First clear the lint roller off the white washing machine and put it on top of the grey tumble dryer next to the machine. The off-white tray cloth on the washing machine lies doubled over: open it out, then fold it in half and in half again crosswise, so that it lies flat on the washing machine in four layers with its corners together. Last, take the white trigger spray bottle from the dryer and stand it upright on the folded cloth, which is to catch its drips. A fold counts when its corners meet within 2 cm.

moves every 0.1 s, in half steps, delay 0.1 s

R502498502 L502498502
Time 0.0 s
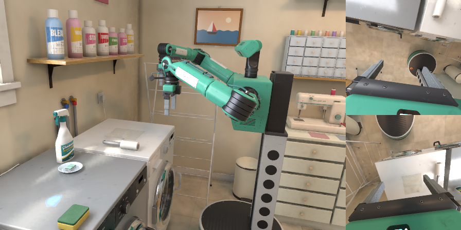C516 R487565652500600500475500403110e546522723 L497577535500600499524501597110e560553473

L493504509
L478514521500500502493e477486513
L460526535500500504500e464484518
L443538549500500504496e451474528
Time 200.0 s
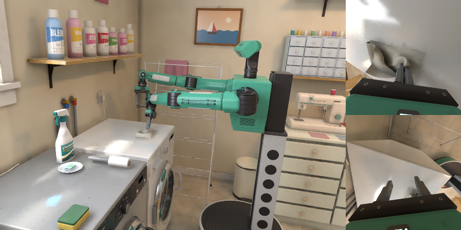C516 R443615724496598483597508523061e539572735 L462647672491590457519544588002e507579612

hold
hold
L505500508509502505500
L506502519519504508500
L504502522521506508500
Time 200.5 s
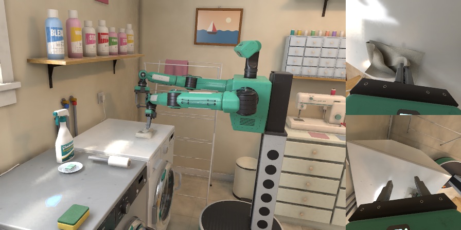C516 R443615724496598483597508524061e539572735 L462647673489591460519542589002e506579610

L504502520521506508500
R504498498 L503500512
L502498502504500502500
hold
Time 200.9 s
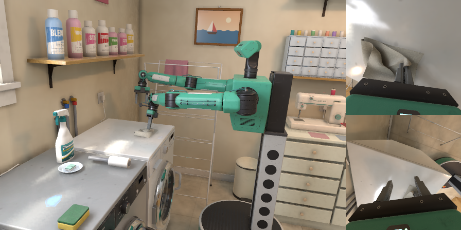C516 R443615724496598483597508524061e539572735 L463648677483595472520531593002e504579605

L502498498
hold
hold
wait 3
L504496504500500500513
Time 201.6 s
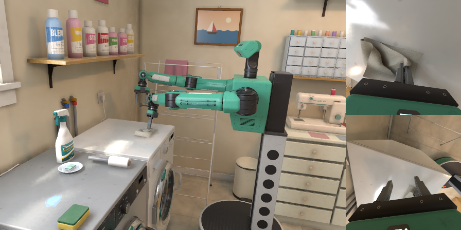C516 R443615724496598483597508524061e539572735 L463648677483595472520531593002e504579605

L505494511500500500530
L506492515
L506490515500500500513
L505490511
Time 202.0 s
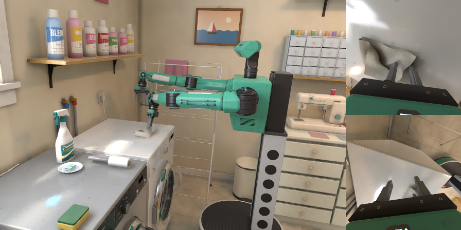C516 R443615724496598483597508524061e539572735 L463647680484595472520531593042e505579608

L505492510
L503492506
L502486504
L502470502e505484506
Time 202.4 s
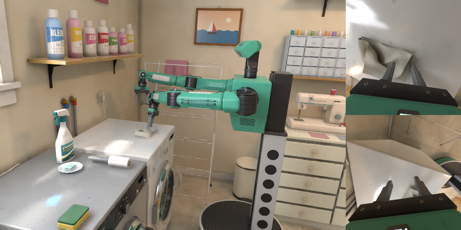C516 R443615724496598483597508524061e539572735 L464645682484595472520531593045e507578611

L502450498e500470502
L501428494
L501416490502502500500
L498428478504510498500
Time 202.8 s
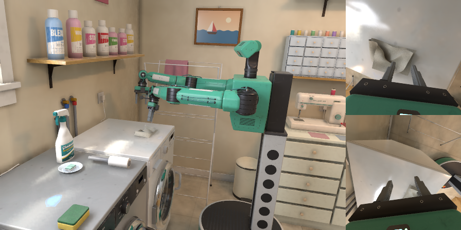C516 R443615724496598483597508524061e539572735 L464633682483595473520531593045e506572610

L496452466505518493503
L494472460507526491500
L494484460507530489500
L493492456507532489500e482496444
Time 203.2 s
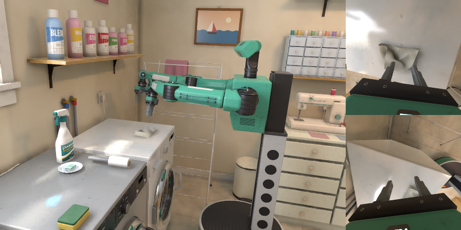C516 R443615724496598483597508524061e539572735 L462624676484597479536525590048e501566599

L493496454509532489503
L493496451509532487500
L493498451507532487500
L493498451507532489500
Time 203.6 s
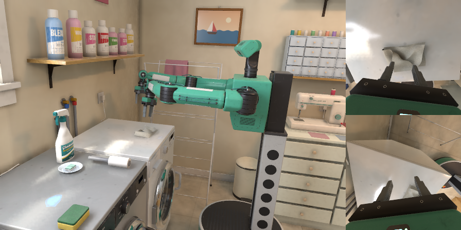C516 R443615724496598483597508523061e539572735 L460623666489599489559516579051e497566585

L493498451509532489503
L493496451509532489500
L493496453509530489500
L495496458507528489500e500506462
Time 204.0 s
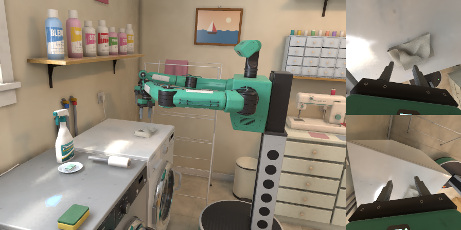C516 R443615723496598483597508524061e539572735 L458623656495600497578506563054e495568571

L496496464505524491500e499504472
Re495496489 L500496480504514496500e501502488
hold
hold
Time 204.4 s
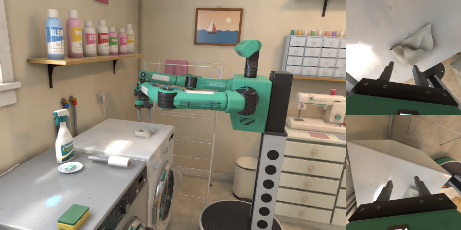C516 R443615723496598483597508524061e539572735 L457623649500600501586499551054e495568563

hold
L504506496500482500496
L507512493500466500490
L509514493500462500500
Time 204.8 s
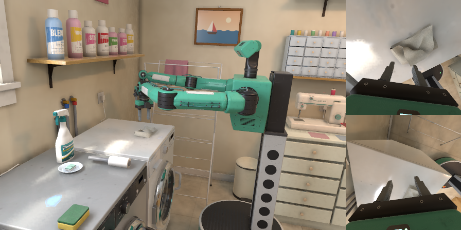C516 R443615724496598483597508524061e539572735 L457624649500600501581500559044e495569563

L509514493500464500494
L509516493500462500500
L507514493502462500494
L507514493502462500500
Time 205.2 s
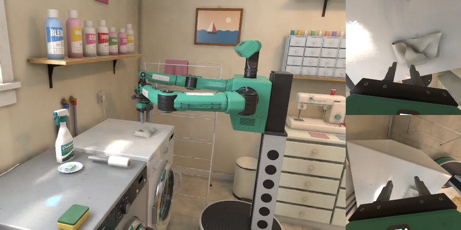C516 R443615723496598483597508524061e539572735 L459627648500600501561499580032e495571561

L509514493500462500494e500508500
Re493504487 L509516493500462500500e500506500
L509514493502464500494e500506496
L509516493502464500500
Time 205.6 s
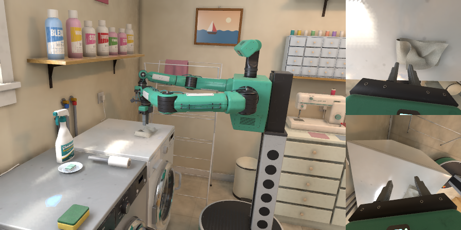C516 R443615723495598483597508523061e539572735 L460631647500600501535499594020e496573559

L507512493500462500495
L509514493500462500500
L509514493500464500495
L508514495502464500500
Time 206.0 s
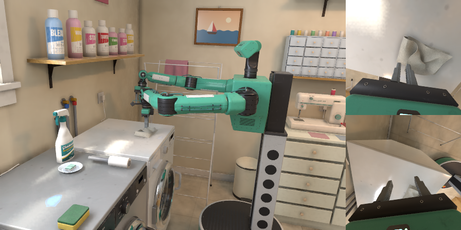C516 R443615723496598483597508524061e539573735 L462634645500600502507498600009e496575557

L508516495502464500500
L507518493500466500500
L505518493500472500500
L506524495500484500500
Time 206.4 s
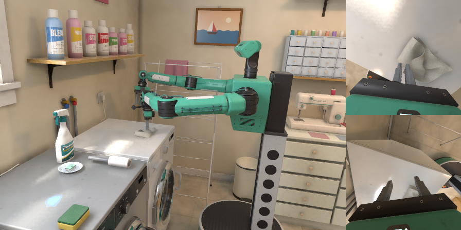C516 R443615723496598483597508524061e539573735 L463638644499600502480498598009e496577555

L504532498500494500503e501512506
L504536500500500500503
L502534500500500500495
L502532498
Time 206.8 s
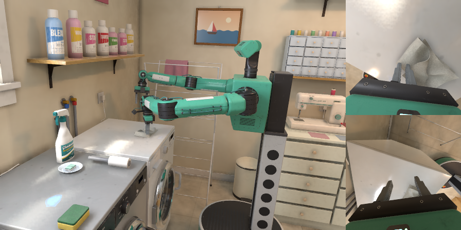C516 R443615723496598483597508524061e539572735 L463646644500600502476498597005e496580555

L502528498
L502516498
hold
hold
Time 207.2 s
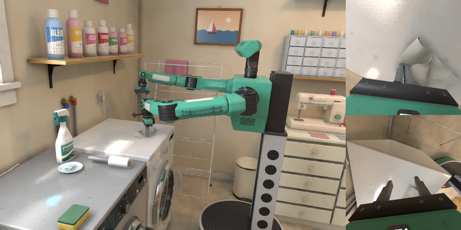C516 R443615723495598483597508524061e539572735 L463650644499600502475498597005e497583555

hold
L501506506500502500514
L499504512500502500529
L500504516500500500500
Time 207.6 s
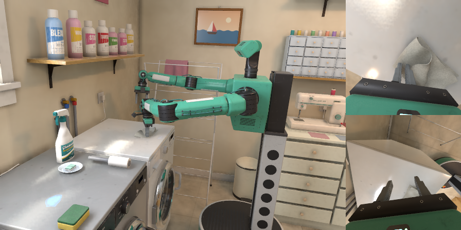C516 R443615723496598483597508524061e539572735 L463650645499600503476497597021e497583556

L498504514500500500517
L498504514
L498504514500500500515
L498504516
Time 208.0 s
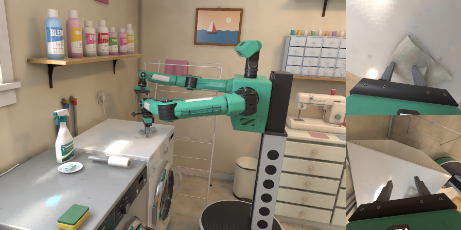C516 R443615723496598483597508524061e539572735 L462649649500600502476498597059e496583560

L498504516500500500515
L498504516
L498504516502500502515
L498504516
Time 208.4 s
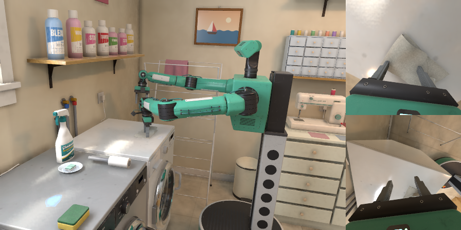C516 R443615723496598483597508524061e539572735 L461649652500600502476498597089e496583564

L498504514502500500515
L498504516
L500504514
L501504510502500502497
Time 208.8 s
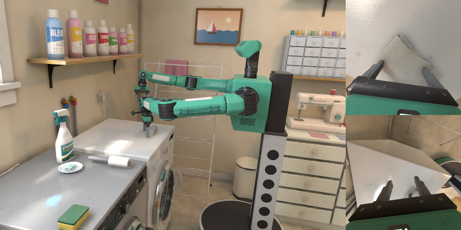C516 R443615723496598483597508524061e539572735 L460649656500600502476498597109e496584568

hold
hold
hold
hold
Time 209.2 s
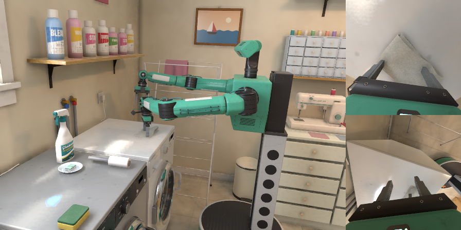C516 R443615723496598483597508524061e539572735 L460649656500600502476498597106e496584569

hold
hold
L502478502e498488502
L500452504502502500500e498476502
L495432509502508500500e497466510
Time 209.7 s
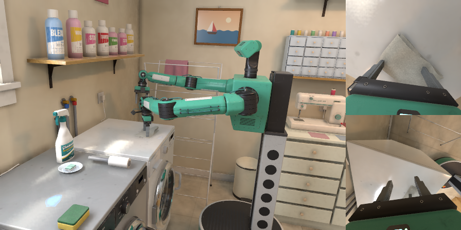C516 R443615723496598483597508524061e539572735 L460648657500600502476498597106e496582569

L492426517500516500496
L487430526498526500500
L483444530498534500495
L483458528498532500500
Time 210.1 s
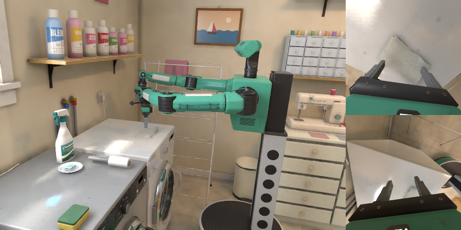C516 R443615723496598483597508524061e539572735 L458633660500600501488499599102e496575573

L485466524498526500500
L493480513498514500500
L500492502
hold
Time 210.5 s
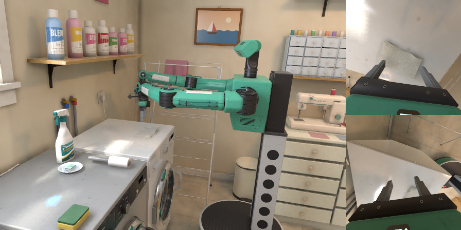C516 R443615724496598483597508524061e539572735 L455626666501600500507500600099e497571581

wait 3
L502498498
hold
hold
R512512483496502498507
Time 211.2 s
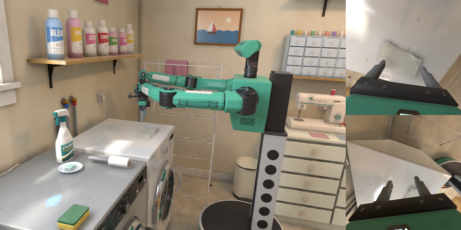C516 R443615724496598483597508524061e539572735 L454626666500600500507500600099e497571581

R523526467491504495519
R531542452487504493500
R538552442483504492513
R541558435481506490500
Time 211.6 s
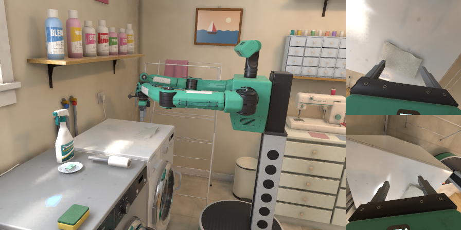C516 R447621717498597477598507521080e541578738 L454626665500600500506500600099e497571581

R543558433479506490511
R541558433481506492500
R536552442483506492505
R529538455485504494500
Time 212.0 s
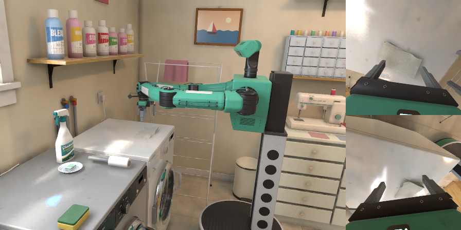C516 R455634703503593464599503516104e545590742 L454626666500600500506500600099e497571581

R521524470489502495500
R510512483
hold
R504498498
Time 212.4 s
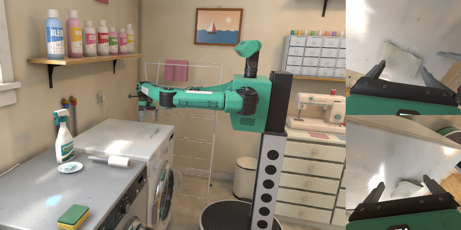C516 R459641696506590457599500514109e547596742 L454626666500600500506500600099e497571581

hold
R504496498 L502500496502502500481
R502488484 L502508484512504499500
R502480468500500500496 L503516470524506497465
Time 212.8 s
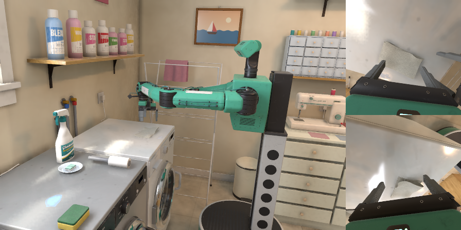C516 R460641696506590456599500514109e547596742 L454626665500600500507500600093e497571581

R504478447498504500500 L504520459532508495500
R505480435496512500489 L503520457534508494477
R505488431494520501500 L504520461534508494500e505542421
R502496429492524501489 L504520461534508494477e511542420
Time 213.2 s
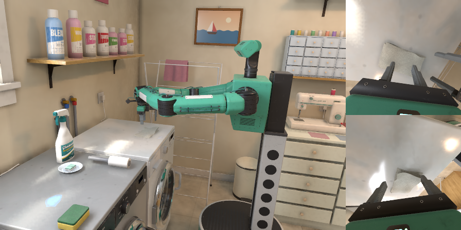C516 R460637686504589455600500510094e546596741 L454631658504598521512479597037e496579563

R500502430490528501500 L504518463534508494500e514546430
R500502428490528501490 L504522463534508494485e517550438
R500502430490528501500 L503524472528508495500
R501506436490526501495 L504526477522506498500
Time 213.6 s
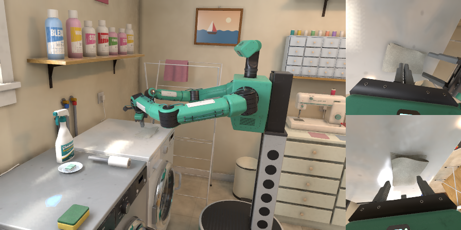C516 R460637670494586450599501489073e547600739 L455635650510589544516454588000e499588546

R501512454492522501500 L503526488512502499500
R503518470494516501500 L503530490
R502522482 L504530498
R503524490 L502530500
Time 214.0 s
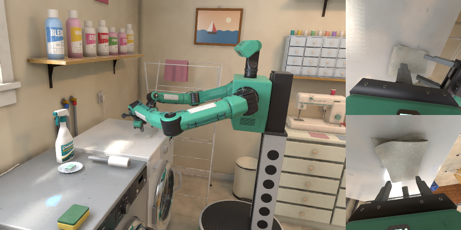C516 R460640659485583447596500473068e547605737 L455642647513584553518446582000e502595540

R504528496500500500500 L502530500
R502526500 L502526500
R502524500 L502514500
R502520500
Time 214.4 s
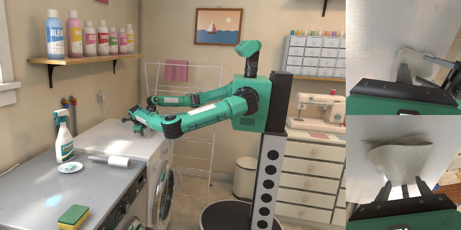C516 R459646658485583446596500472068e548607736 L455649646513584553517446582000e503598541

R502514502
hold
hold
hold
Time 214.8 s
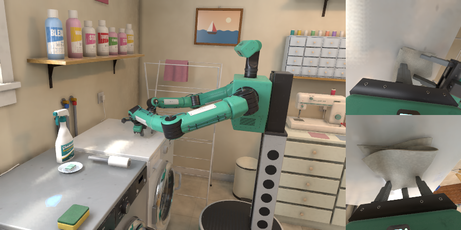C516 R460649658484583446596500472068e548609735 L455649646513584553518445582000e503598541

hold
hold
R500498504
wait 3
R506500515 L504504500
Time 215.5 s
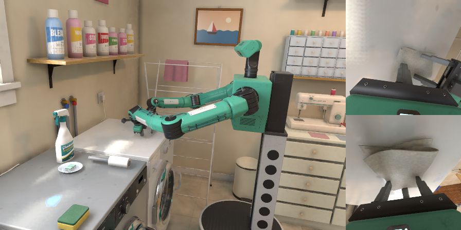C516 R459649658484583446596500472068e548609736 L455649646513584553518445582000e503598541

R511500529 L504506500
R514500537 L502506500
R514500539
R514500539
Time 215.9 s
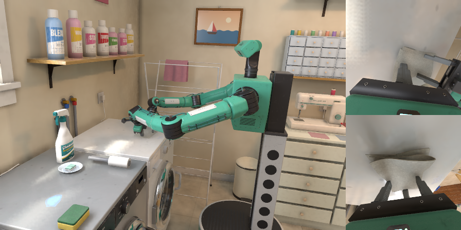C516 R461649663484583446596500472068e551609739 L455649646513584553518445582000e503598541

R514500537
R514498537
R514500539
R514500537
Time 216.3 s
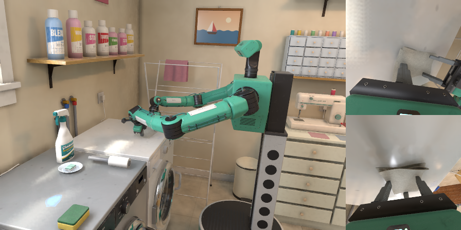C516 R464649672484583446596500472068e555609745 L455649646513584553518445582000e503598541

R514500537
R514500537
R512500537
R512498537
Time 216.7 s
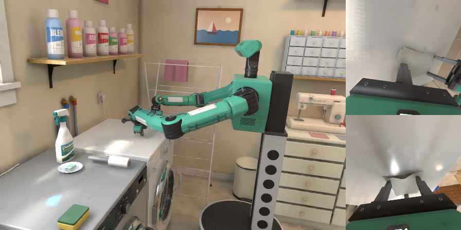C516 R467649680484583446596500472068e559609750 L455649647513584553518445582000e503599541

R512494535
R507478529
R500464522500498500515
R490462517506488499500
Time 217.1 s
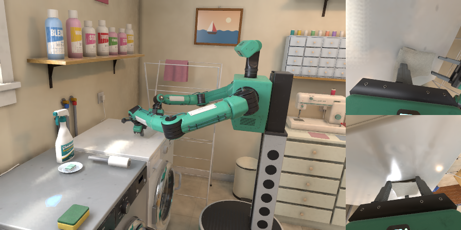C516 R469648688484583446596500472068e563608754 L455649647513584553518445582000e503598541

R484472518512478497522
R480482516514474496500
R480488516512474499500
R489492509508484499500
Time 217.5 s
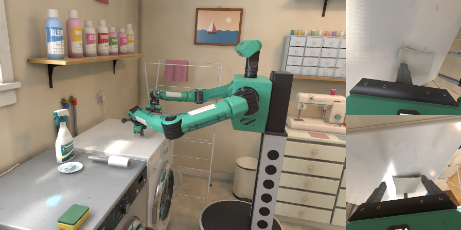C516 R465641692493587450599500485099e557602751 L455649647513584553518445582000e503598541

hold
R502498502
hold
R500496502 L502502498
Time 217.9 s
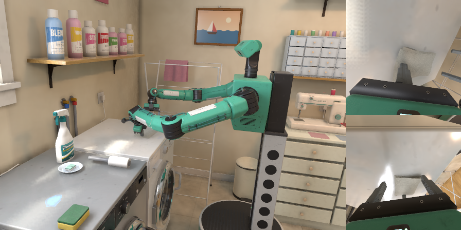C516 R464641693497588453600500493099e554599749 L455649647513584553518445582000e503598541

R495482509 L501484494
R488464519 L499458488
R484446534504498502500 L493428475e494464485
R481438546508494503500 L486416461498500504510e495456476
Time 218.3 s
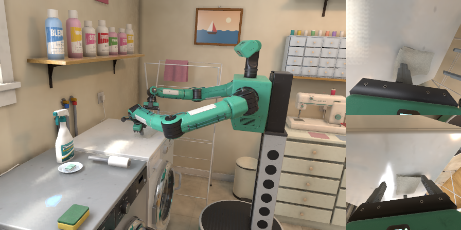C516 R462637695497588453600500492099e553597749 L454645645513584553517446582000e502597540

R480440555515488506500 L472428449496494515508e502460466
R478446557521482508500 L463450438491488525509e507464457
R477446561523480510500 L454462427489484531500e513468450
R477446563525480509500 L449470421489484531506e515474452
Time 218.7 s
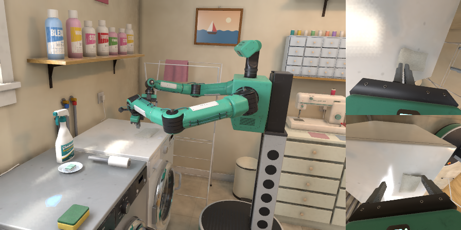C516 R457625707497593462600504501099e550587748 L448630635501587550519451585013e503587531

R478450561525480509500 L449472421489486531500e517474454
R478450559523482510500 L447470419490486533507
R485462544517486508500 L449470421489486531500
R489474531513490505500 L449470421489484531506
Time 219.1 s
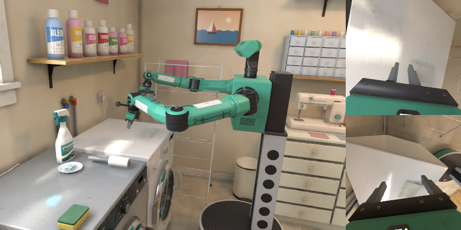C516 R452614721495598479598509518099e546576746 L436624617474587542520462590026e507581519

R496486517508494503500 L449468419489484531500
L449468419489486531506
L451470419487486532500e519486470
L451468419488484534506
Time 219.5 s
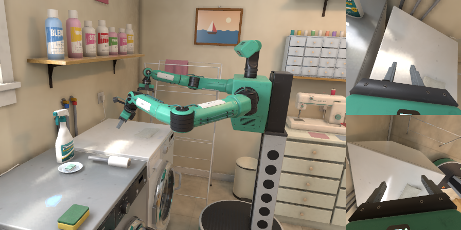C516 R450610725493599484597510524099e545573745 L424617599450581531517474595038e512579510

R502498502 L451466419490484533500
L451468419489484531507
L451466419489484531500
L453464421490486533506
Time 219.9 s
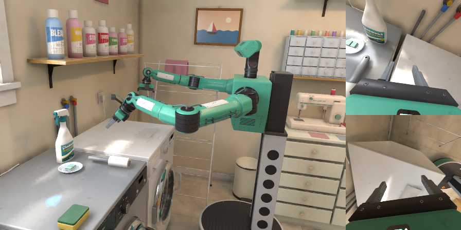C516 R450610725493599485597510523099e545573745 L412611581429568517510485598051e517577504

L453464419490486533500e511500487
L453466421489484531506
L455464420489484531500
L458468426489486531503
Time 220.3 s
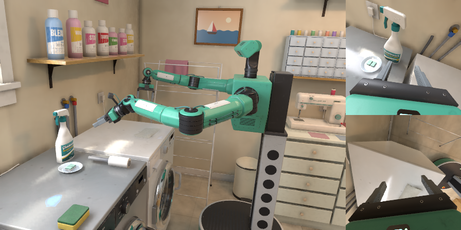C516 R450610725493599484597510523099e545573745 L401603563413549504501494600063e520578500

L467470437491488525500
L479478456494492517500
L490486479497496510500
hold
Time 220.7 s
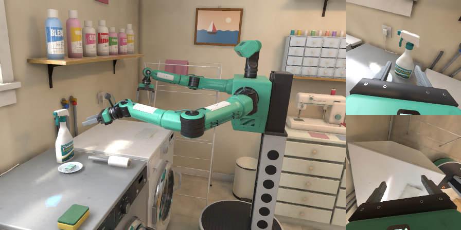C516 R450610725493599485597510523099e545573745 L393598550406533494493500600066e522580498

hold
hold
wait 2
R504498500 L504496504
hold
